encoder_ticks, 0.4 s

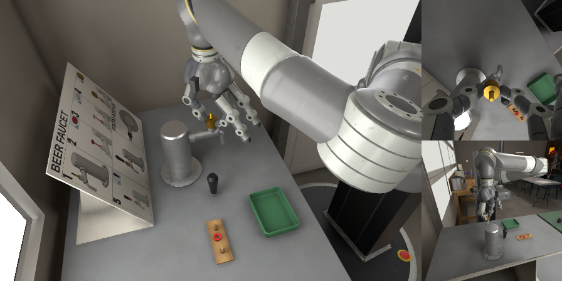R joints -37 75 -105 122 31 116 107, 432 -192 179, 0 1 -100, -60 80 1, 22, tips 0 -24 175, 30 110 168, 0 21 177, -30 111 168. Torso joints 680. Camera 647 355 678, -25 -67 -70, -91 41 -6
1623,2901,859,3440,2402,3364,3267,22,0,-24,175,30,110,168,0,21,177,-30,111,168,680

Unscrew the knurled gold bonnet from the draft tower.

1588,2758,923,3441,2407,3174,2876,7,0,3,162,30,97,175,0,-20,155,-30,98,174,680
